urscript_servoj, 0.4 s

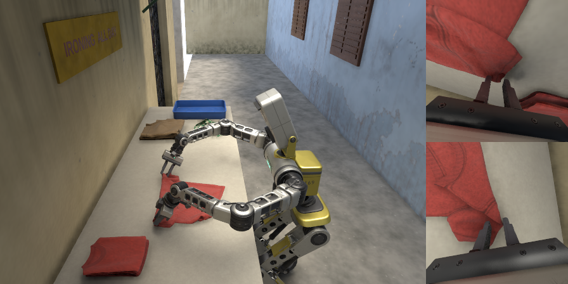R joints 99 36 -101 70 -81 53 -63, 650 -179 35, 47 31 -82, 87 1 50, 26. L joints 94 37 -93 77 -104 62 -136, 645 198 33, 54 -11 -84, 2 99 -11, 26. Torso joints 232. Base. Camera 428 1203 923, -3 -89 -45, -100 4 -1
servoj([1.7221, 0.6322, -1.7628, 1.2197, -1.4138, 0.9170, -1.0995]) # right
rq_move(194) # right
servoj([1.6462, 0.6512, -1.6157, 1.3384, -1.8085, 1.0835, -2.3740]) # left
rq_move(195) # left
set_torso([0.232])
set_base([0.000, 0.000, 0.0000])

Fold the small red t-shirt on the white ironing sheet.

servoj([1.7839, 0.6398, -1.7663, 1.1729, -1.3427, 0.9764, -1.1659]) # right
servoj([1.6881, 0.6456, -1.5734, 1.2637, -1.7263, 1.1636, -2.3242]) # left
set_base([0.000, 0.000, 0.0002])
